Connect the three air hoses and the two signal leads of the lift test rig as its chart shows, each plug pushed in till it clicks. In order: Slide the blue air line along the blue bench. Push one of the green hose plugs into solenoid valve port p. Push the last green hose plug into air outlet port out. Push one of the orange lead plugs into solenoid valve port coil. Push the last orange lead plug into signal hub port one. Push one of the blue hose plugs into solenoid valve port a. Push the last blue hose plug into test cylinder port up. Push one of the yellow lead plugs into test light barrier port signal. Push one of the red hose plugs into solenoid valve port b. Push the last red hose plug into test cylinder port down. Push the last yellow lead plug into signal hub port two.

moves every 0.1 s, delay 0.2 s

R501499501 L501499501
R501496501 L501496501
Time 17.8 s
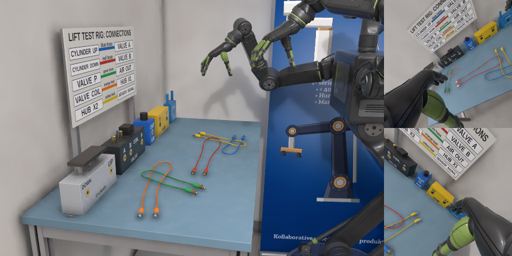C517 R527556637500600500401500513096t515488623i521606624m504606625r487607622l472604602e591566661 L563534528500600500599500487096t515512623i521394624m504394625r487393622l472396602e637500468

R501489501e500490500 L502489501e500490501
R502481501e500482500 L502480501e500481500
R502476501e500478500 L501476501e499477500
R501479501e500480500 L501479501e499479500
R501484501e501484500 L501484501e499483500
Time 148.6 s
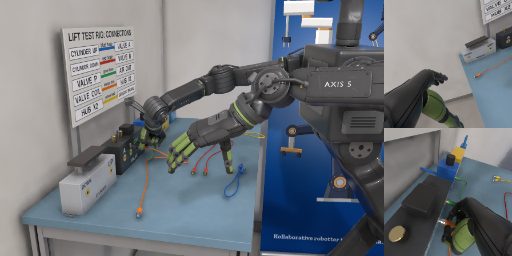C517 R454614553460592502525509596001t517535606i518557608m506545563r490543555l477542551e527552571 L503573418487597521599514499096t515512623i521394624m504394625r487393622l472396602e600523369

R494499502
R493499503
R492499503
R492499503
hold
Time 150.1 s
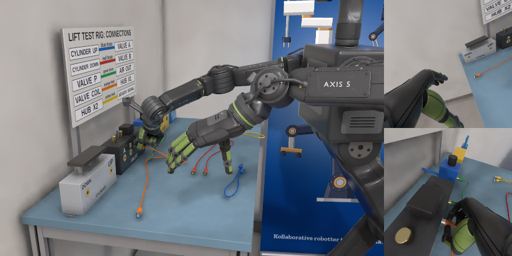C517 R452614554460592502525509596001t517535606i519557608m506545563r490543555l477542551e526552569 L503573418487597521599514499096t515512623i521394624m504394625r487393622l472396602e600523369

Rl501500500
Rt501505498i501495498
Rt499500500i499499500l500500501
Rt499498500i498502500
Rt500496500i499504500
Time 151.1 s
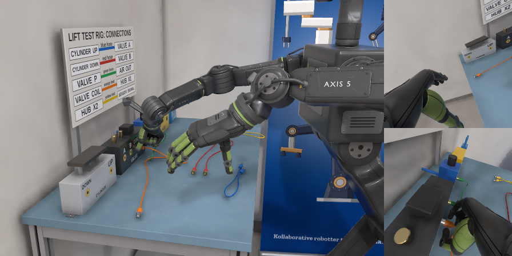C517 R452614554460592502525509596013t517527607i518566608m506543568r490541560l478541554e527552569 L503573418487597521599514499096t515512623i521394624m504394625r487393622l472396602e600523369

Rm500501504r500499505
R503495501r500500502l500500502
R507487501r500500502
R511479500
R516473499499500500500l501500501
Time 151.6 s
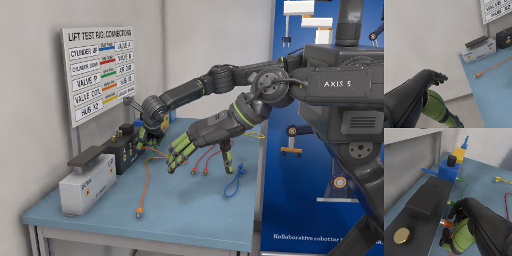C517 R453613554460592502525509596011t517528607i518566608m506544574r490540565l478540558e527552570 L503573418487597521599514499096t515512623i521394624m504394625r487393622l472396602e600523369

R518473499498500500500
R517476499
R513485500499500500500l500499501
R506493500
R502498501
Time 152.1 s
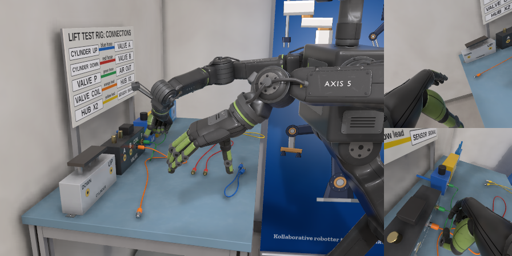C517 R461600552460592500525510596011t517528607i518566608m506544574r490540566l479540559e528546579 L503573418487597521599514499096t515512623i521394624m504394625r487393622l472396602e600523369

hold
hold
R501499495500497500500t500502499i500498499r500500499
R501500487500493500500t500505498i500496498m500500498r500500497l501501498
R502500479500488501500t500502499i500499499m500499500r500500499l501500500
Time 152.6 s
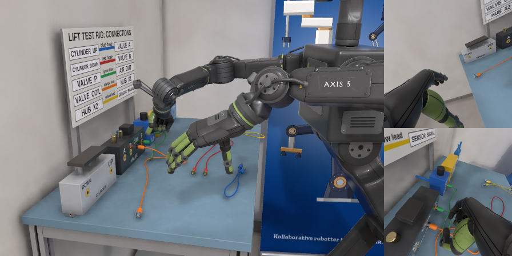C517 R461600552460592500524511597011t517529607i518565608m506544574r490540566l478539560e528545580 L503573418487597521599514499096t515512623i521394624m504394625r487393622l472396602e600523369

R502501474501485501500t500499501i500500501m500500501r500500501
R501501471501483500500t500498501
R502501469501482500500
R502501469501482501500
R502501469501482501500
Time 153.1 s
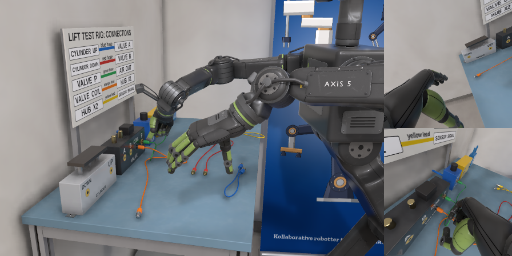C517 R461601539461592491500509600009t517530606i518564608m506544574r490540566l479539560e527545577 L503573418487597521599514499096t515512623i521394624m504394625r487393622l472396602e600523369

R502501468501482500500
R502501468500482501500
R502501468500482501500
R502501469501482501500
R501501469501482501500
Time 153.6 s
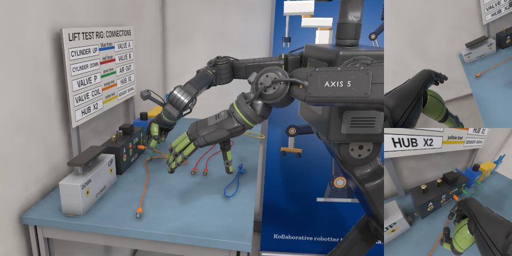C517 R462602519465591479463507593009t517530606i518564608m506544574r490540566l479539560e526544570 L503573418487597521599514499096t515512623i521394624m504394625r487393622l472396602e600523369

R501501469500482501500
R501501469500482501500
R501501469500481501500
R502501468500481501500
R502500468500482502500
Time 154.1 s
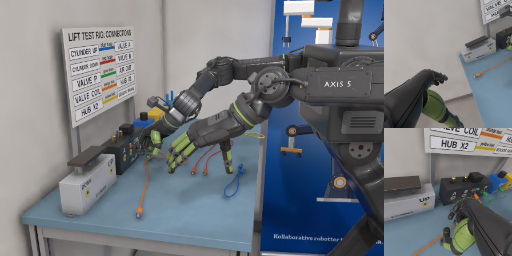C517 R462603503472591471437505578009t517530606i518564608m506544574r490540566l479539560e525544566 L503573418487597521599514499096t515512623i521394624m504394625r487393622l472396602e600523369

R502500468500482502500
R502501469500482501500
R502501469500482501500
R501500469500482501500
R501502470500482502500
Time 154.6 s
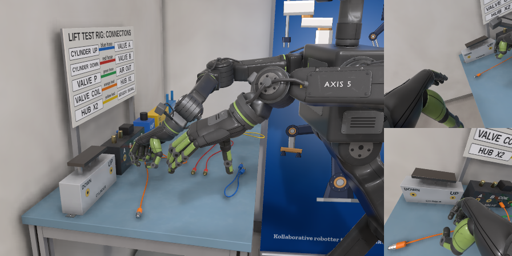C517 R463604483482591463413503549009t517530606i518564608m506544574r490540566l479539560e525545558 L503573418487597521599514499096t515512623i521394624m504394625r487393622l472396602e600523369

R501505472499483502500
R502509475499484501500e502511487
R501511479499485501500e503517489
R501515483499485501500e504524490
R501517486500486501500e506525491
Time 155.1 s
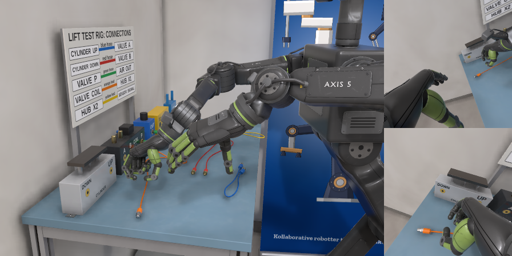C517 R463608468493591459402501520009t517530606i518564608m506544574r490540566l479539560e525549551 L503573418487597521599514499096t515512623i521394624m504394625r487393622l472396602e600523369

R501517489500489501500e506521490
R500514493499491501500e505515493
R500507498499495501500
R501501500
hold
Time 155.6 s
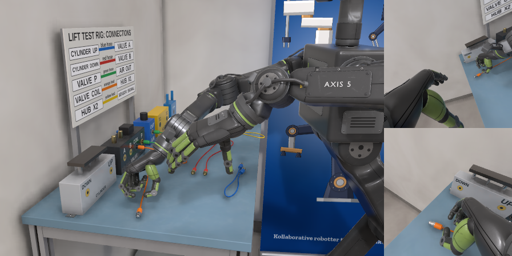C517 R463616462500591458400500501009t517530606i518564608m506544574r490540566l479539560e528558548 L503573418487597521599514499096t515512623i521394624m504394625r487393622l472396602e600523369

hold
R502504496500501500500
R502509490500502500500
R502514488
R501515490
R501515494500501501500
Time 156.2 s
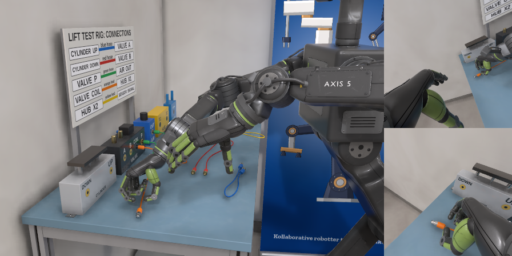C517 R464619459500591458400500502009t517530606i518564608m506544574r490540566l479539560e529561543 L503573418487597521599514499096t515512623i521394624m504394625r487393622l472396602e600523369

R501513498
R502507500
R502504502i500501500
hold
Rt499499501
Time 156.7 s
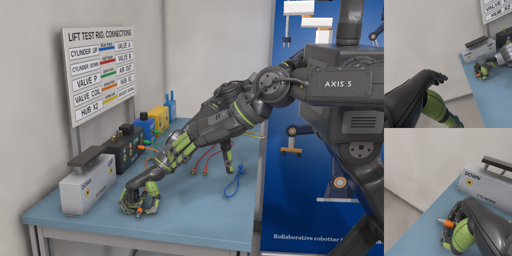C517 R463625456498591458400499503009t518530606i518564607m506544574r490540566l479539560e531563539 L503573418487597521599514499096t515512623i521394624m504394625r487393622l472396602e600523369

Rt499504501i500496501
hold
hold
Ri500496501
R501504501i500495500
Rt499498500i500499500
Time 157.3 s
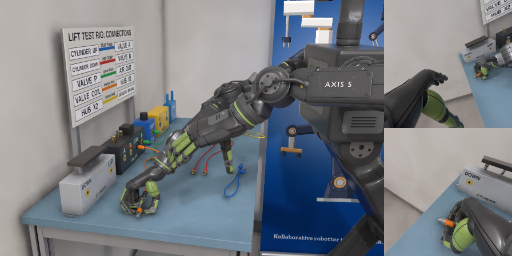C517 R464625456498591458400499503004t518533606i518561608m506544574r490540566l479539560e531563538 L503573418487597521599514499096t515512623i521394624m504394625r487393622l472396602e600523369

R502503501t500500499i501499499m500500499r500500499l500500499
R502498502t500503498i501497498m500500497r500500497l500500497
R502492502t500504499
R502486501m500500497r500500497
R501482501t500502500i500498500m500500497r500500497l501501497
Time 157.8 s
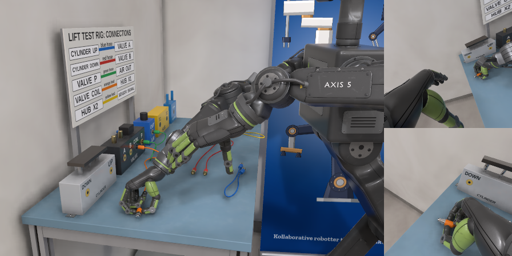C517 R463625456498591458400500503003t518533605i519559607m506544573r490540565l479539559e531563538 L503573418487597521599514499096t515512623i521394624m504394625r487393622l472396602e600523369

R501483501t500501500m500500497
R502485501m500500497r500501498l500501498
R502490501
hold
hold
